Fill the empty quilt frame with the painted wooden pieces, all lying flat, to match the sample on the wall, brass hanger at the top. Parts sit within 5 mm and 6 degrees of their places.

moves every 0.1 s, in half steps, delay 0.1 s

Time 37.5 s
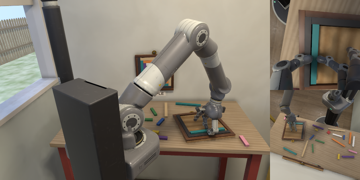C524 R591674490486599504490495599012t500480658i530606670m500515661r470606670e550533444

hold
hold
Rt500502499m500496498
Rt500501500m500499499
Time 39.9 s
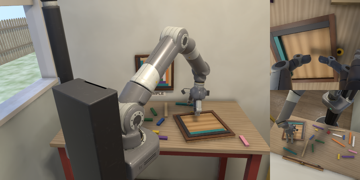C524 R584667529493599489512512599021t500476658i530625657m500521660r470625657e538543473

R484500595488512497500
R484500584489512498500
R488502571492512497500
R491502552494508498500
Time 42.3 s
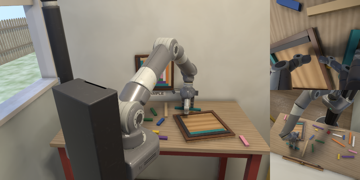C524 R573674539493597477527524593021t500476658i530625657m500521660r470625657e532553485

hold
hold
hold
R500490500
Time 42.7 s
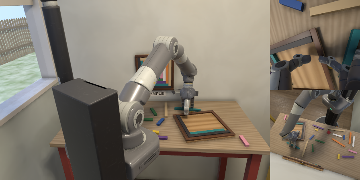C524 R573674538493597477527524593021t500476658i530625657m500521660r470625657e532553485

R502480501
R501474506502500501500
R503476514506500502500
R514486541518502502500
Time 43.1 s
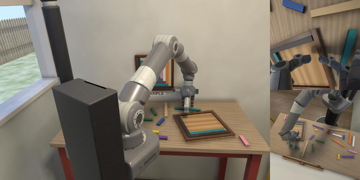C524 R573670539493597478527523594021t500476658i530625657m500521660r470625657e532551484

R521500569528502505500
R525516587533502505500
R528524591534502506500
R521520572528502505500
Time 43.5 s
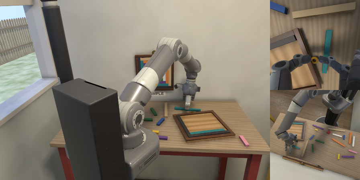C524 R578672558489599501528502596021t500476658i530625657m500521660r470625657e538558483

R516512544521502502500
R504506522
hold
hold
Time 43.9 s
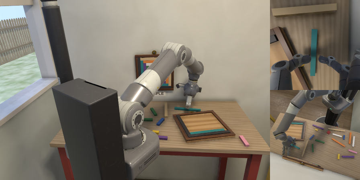C524 R580673564488599509529495596021t500476658i530625657m500521660r470625657e541561483

hold
R499516497503498499500
R499532494
R499530494500498500500
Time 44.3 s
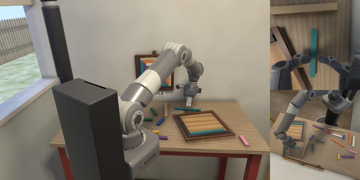C524 R580676563489599510528493596021t500476658i530625657m500521660r470625657e541561483

R498518499
hold
R500502500
hold
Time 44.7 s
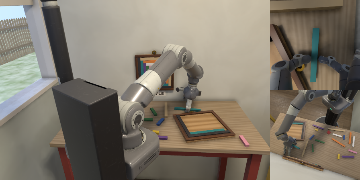C524 R580679563488599510527493596021t500476658i530625657m500521660r470625657e542563483

hold
Rt500505500m500496500
Rm500495500
Rt500505500
Rt500504500m500495500
Rt500499500m500500501
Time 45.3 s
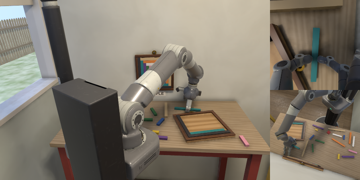C524 R580679563488599510527493596013t500481658i530625657m500517660r470625657e542563483

Rt500500498i500499501m500497498r500499501
Rt500501498i500495504m500496497r500495504
R498494499t500502499i500493506m500495498r500493506
R498484499i500493506r500493506
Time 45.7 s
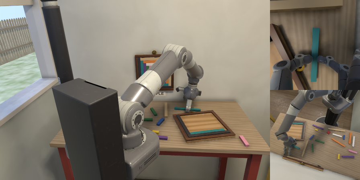C524 R580679563488599510527493596012t500480658i530623659m500516660r470623659e542563483

R500474500i500492506m500496499r500492506
R500470500i500495504r500495504
R499470494500502500500
R497470486500508500500i500498502r500498502
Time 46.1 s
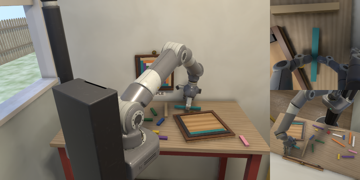C524 R580675563489599510527493596012t500480658i530614666m500515660r470614666e541560482

R494470469499522502500i500499500r500499500
R489472452499538502500
R482480427500550500500
R476488407499560502500
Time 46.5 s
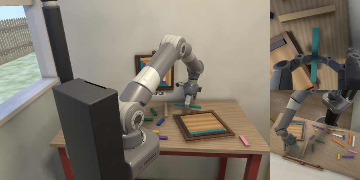C524 R579668557490599512543493590012t500480658i530609669m500516660r470609669e538549478

R474494396499564502500
R475498394497564501500
R474502396497564501500
R474506400499562502500
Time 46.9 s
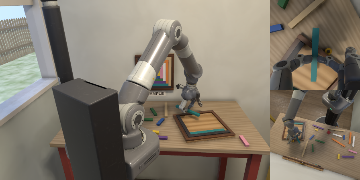C524 R573667535497599515580493560012t500480658i530607671m500516660r470607671e530532468

R479510413499556502500
R484512431498548503500
R487510455497534501500
R492508473497520501500
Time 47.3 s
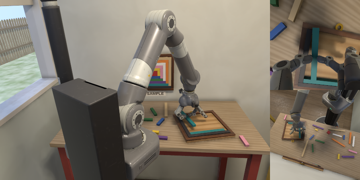C524 R568669516502599516598495521012t500480658i530607671m500516660r470607671e523523462

R496502488
R501502496499502502500
hold
hold
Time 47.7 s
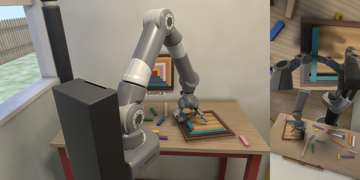C524 R568670512503599514599495511012t500480658i530607671m500515660r470607671e522522462

R499508502498500499500
R501516503
R501522503501502498500
R500520500501502498500
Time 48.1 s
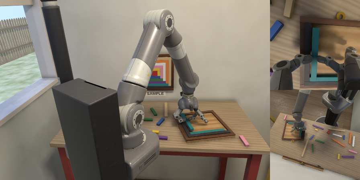C524 R567672513503599514599495511012t500480658i530607671m500515660r470607671e522523463

R493512496
R490502493
hold
R499498497
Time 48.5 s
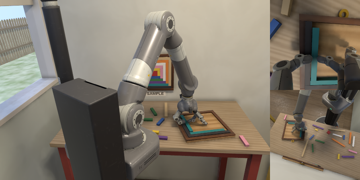C524 R566675512504599514599494510012t500480658i530607671m500515660r470607671e523524464

hold
hold
Ri500505496m500497499r500505496
Rt500501500i500502499m500499500r500502499
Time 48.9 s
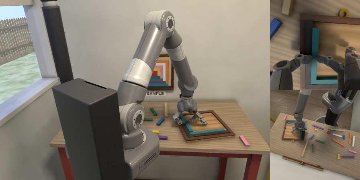C524 R566674512504599514599494510012t500480658i530607671m500516661r470607671e523524464

Rt500499500i500501500m500501500r500501500
Rt500497500m500502500
Rt500496500m500504500
Ri500509494m500505500r500509494
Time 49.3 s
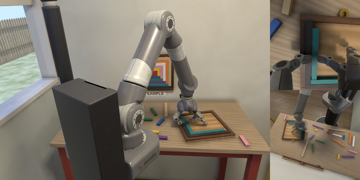C524 R566674512504599514599494510015t500479658i530607671m500517661r470607671e523524464

Ri500513491r500513491
hold
R498498499i500508493r500508493
R498488499
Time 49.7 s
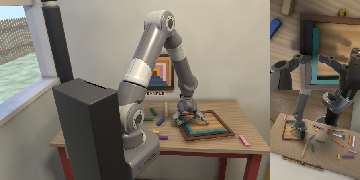C524 R566674512504599514599494510021t500477658i530618663m500521661r470618663e523524464

R498478499i500505496m500500499r500505496
R491472496500492500500
R478472490500480500500i500505496r500505496
R455480477500464500500i500504496r500504496
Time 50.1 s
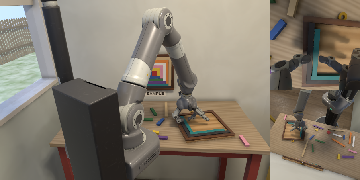C524 R565669511504599514599494515021t500476658i530621660m500521660r470621660e521521462

R436488469501450498500
R419496462501442498500
R407500459500440500500
R404500457500440500500
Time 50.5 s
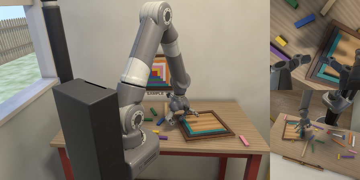C524 R546667503499599516583492556021t500476658i530624657m500521660r470624657e518514451

R404502457500440500500
R407506456500440500500
R410512458500440500500
R423520464501446503500
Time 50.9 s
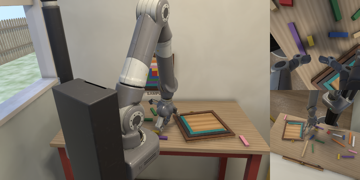C524 R528668495494599514553491584021t500476658i530624657m500521660r470625657e515511446

R440526474501454503500
R461522483499468502500
R475514488499480502500
R487506494
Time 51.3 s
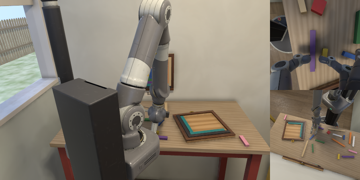C524 R516673490489599512525491596021t500476658i530624657m500521660r470625657e517512446

hold
hold
R499518502
R497532501
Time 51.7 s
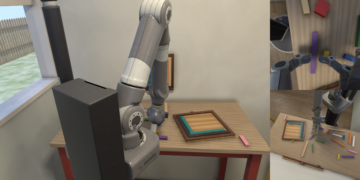C524 R515674489489599512523491597021t500476658i530625657m500521660r470625657e518513447

R498530499
R500518500
R500508500
hold
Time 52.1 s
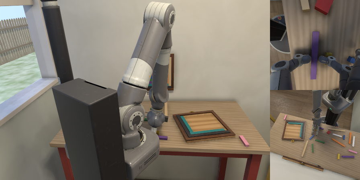C524 R514679489488599511523492597021t500476658i530625657m500521660r470625657e522517452

R500500500
hold
Rt500505500m500496500
Rm500495500
Rt500505500
Rt500504500m500495500
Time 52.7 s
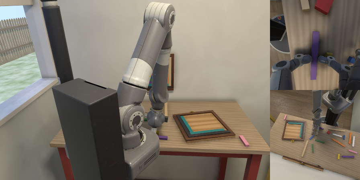C524 R514680489488599511523491597015t500479658i530625657m500518660r470625657e522517452

Rt500499499m500499499
Rt500500498i500496504m500496498r500496504
R500500500i500493506r500493506
R500494500t500502499i500493506r500493506
R500484500i500492506r500492506
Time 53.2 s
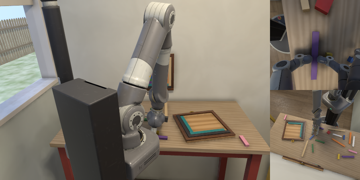C524 R515679489488599511523491597012t500480657i530621660m500516659r470621660e522517452

R500476500i500492506r500492506
R501470498i500493505m500497499r500492505
R503470499i500494504r500494504
R509470501r500495503
